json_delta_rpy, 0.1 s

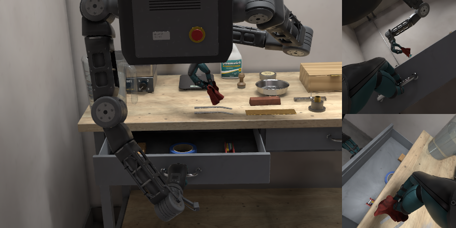R 330 -94 1033, 0 -52 -85, 0 85 -52, 0, tips 14 35 125, 22 51 126, 3 50 126, -13 47 122. L 30 -4 795, 85 -11 -51, -51 5 -86, 0, tips 16 -41 124, 22 -55 126, 4 -50 125, -13 -52 123. Base. Camera -1494 -72 1622, 93 6 -36, 5 -100 -4

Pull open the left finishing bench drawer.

{"right": {"position": {"x": -20.3, "y": -0.1, "z": -3.8}, "rotation": {"roll": -0.8, "pitch": 0.0, "yaw": 0.0}}, "left": {"thumb": {"thumb_x": -0.5, "thumb_y": 6.1, "thumb_z": 1.5}, "index": {"index_x": 0.5, "index_y": -4.6, "index_z": 1.0}, "middle": {"middle_x": 0.0, "middle_y": -2.0, "middle_z": 0.0}, "ring": {"ring_x": 0.1, "ring_y": -2.1, "ring_z": 0.6}}}
